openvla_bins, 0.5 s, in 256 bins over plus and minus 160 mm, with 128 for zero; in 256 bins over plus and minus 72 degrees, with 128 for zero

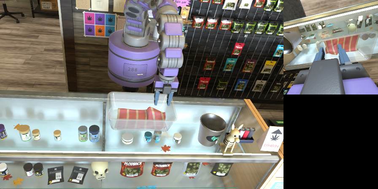R 90 31 1067, -10 79 60, -99 -4 -11, 46. Base. Camera 884, 11 -79 -61

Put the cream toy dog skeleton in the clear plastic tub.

96 169 69 128 130 130 200 128 128 128
